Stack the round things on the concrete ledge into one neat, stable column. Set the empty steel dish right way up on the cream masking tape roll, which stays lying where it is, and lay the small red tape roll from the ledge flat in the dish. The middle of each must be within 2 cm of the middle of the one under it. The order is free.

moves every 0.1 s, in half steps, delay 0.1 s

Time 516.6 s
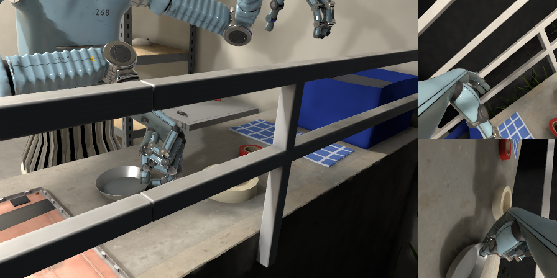C521 R479578402468567433594533489000t517576626i520588625m507569572r491562560l478562552e392535400 L548512465500600500432500573108t516477626i525345627m507345627r489344622l472344603e524519547

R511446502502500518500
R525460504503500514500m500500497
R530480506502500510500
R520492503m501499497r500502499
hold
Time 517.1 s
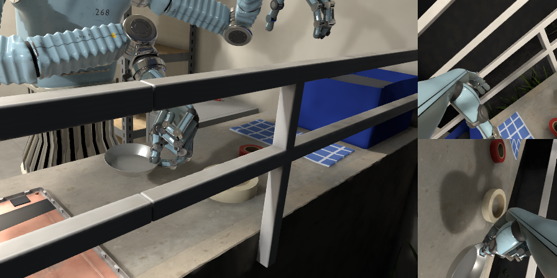C521 R483569403461563433589544489000t516577625i519589626m507570568r490563558l478563551e403529399 L548512465500600500432500573108t516477626i525345627m507345627r489344622l472344603e524519547

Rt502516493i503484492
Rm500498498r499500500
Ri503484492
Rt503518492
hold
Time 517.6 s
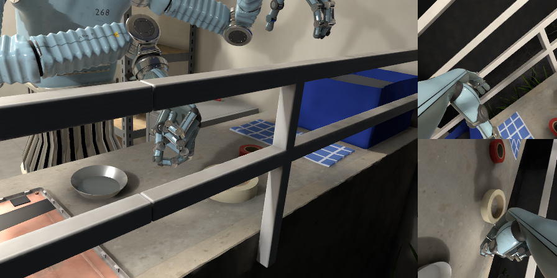C521 R484569403461563433589544489000t515577625i519586626m507570568r490565557l478563551e405529399 L548512465500600500432500573108t516477626i525345627m507345627r489344622l472344603e524519547

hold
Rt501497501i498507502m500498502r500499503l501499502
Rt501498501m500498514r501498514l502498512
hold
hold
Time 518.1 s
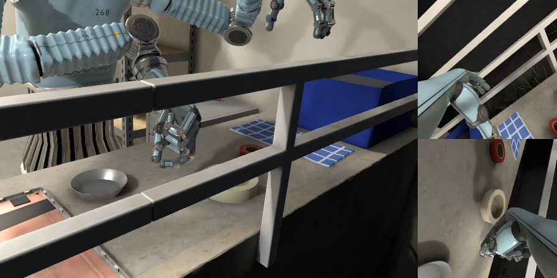C521 R484569403461563433589544489000t516575627i518592628m507569575r491562566l479560558e405529399 L548512465500600500432500573108t516477626i525345627m507345627r489344622l472344603e524519547

hold
Ri500499500
Rt499500500i501496499m500500504
Rt500509496i503486495m500499501r499500497l501500497
R496500499499500498500t500511495m500499500
R483500495500500494500t500506497i500499499m500499501r500500499l501500498
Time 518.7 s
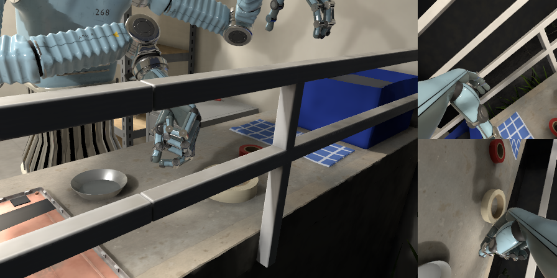C521 R484569403461563433589544489000t517576626i520588626m507569577r491563570l480561561e405529399 L548512465500600500432500573108t516477626i525345627m507345627r489344622l472344603e524519547

R470502494499500492500t499499500i497512501m500500504r500500502l501500501
R461502491498500490500t499496501i497517502m500500505l500500502e448498487
R459504492498500490500i497514501
R463502492498500490500
R468502493498500490500i499502500
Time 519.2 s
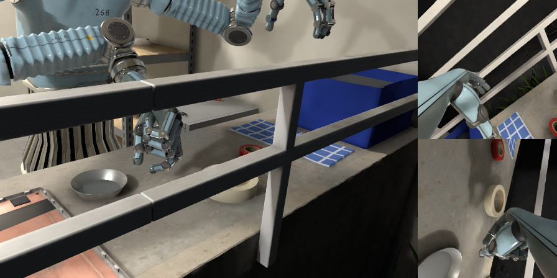C521 R475570401467566433593536489000t517573626i517604627m507569581r491563571l479561562e394529396 L548512465500600500432500573108t516477626i525345627m507345627r489344622l472344603e524519547

R472502493499500492500
R480502497
hold
R497500499
hold
hold
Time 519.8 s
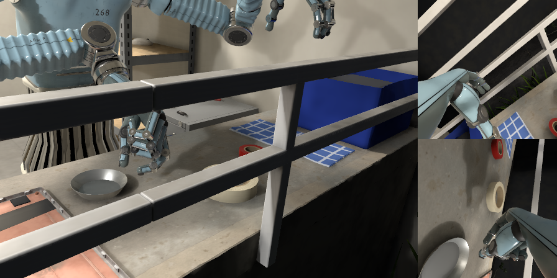C521 R470570399470567432594531489000t517572626i516606627m507569581r491563571l479561562e384529396 L548512465500600500432500573108t516477626i525345627m507345627r489344622l472344603e524519547

R492526501499500498500
R484548502
R482548502
R488536502
R494520502
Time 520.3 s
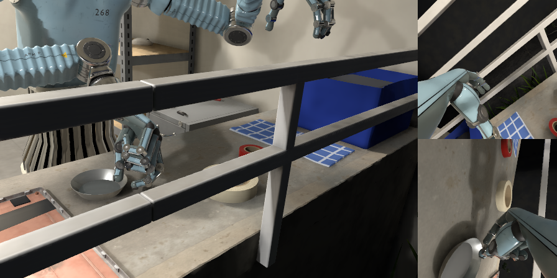C521 R467579399470567432595531489000t517572626i516606627m507569581r491563571l479561562e381533398 L548512465500600500432500573108t516477626i525345627m507345627r489344622l472344603e524519547

hold
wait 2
Rt500507500i501495500
hold
Rt500506499
Rt499502499i500495500
